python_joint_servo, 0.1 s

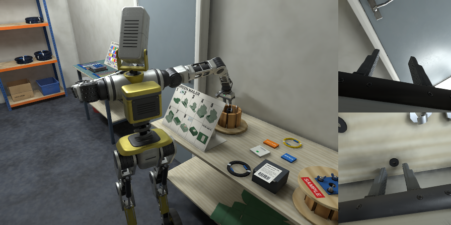R joints 10 98 -65 61 122 -37 30, 205 -753 836, 7 -23 -97, 96 28 0, 34. L joints 73 10 -79 114 3 -42 34, 406 -205 1170, 50 -87 0, 71 41 57, 62. Torso joints 436. Base. Camera -1095 320 1620, 81 -37 -46, -42 -91 -2
right.servo_j([0.179, 1.706, -1.132, 1.065, 2.137, -0.653, 0.529])
right.gripper.move(0.034)
left.servo_j([1.266, 0.177, -1.375, 1.985, 0.051, -0.733, 0.594])
left.gripper.move(0.062)
torso.move(0.436)
base.move(0.000, 0.000, 0.000)

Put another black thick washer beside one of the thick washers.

right.servo_j([0.163, 1.740, -1.110, 1.103, 2.109, -0.680, 0.661])
